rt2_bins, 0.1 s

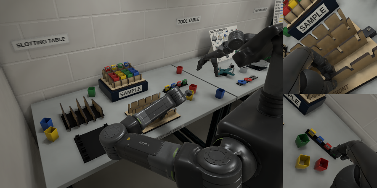R 425 -365 204, 0 0 -100, 100 0 0, 96, tips 15 -12 123, 21 106 124, 4 106 125, -13 107 122, -28 104 102. L 454 -25 40, 4 -2 -100, -99 14 -5, 0, tips 15 -39 124, 23 -54 126, 7 -55 125, -10 -43 56, -22 -42 51. Base. Camera -41 518 634, 65 -55 -53, -65 -76 -1

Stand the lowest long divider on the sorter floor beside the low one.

0 128 128 128 128 128 128 0 128 128 128 128 128 128 128 128 128 128 128 128 128 128 128 128 128 128 128 128 128 250 128 128 128 128 128 128 128 128 128 128 128 128 128 128 128 128 128 128
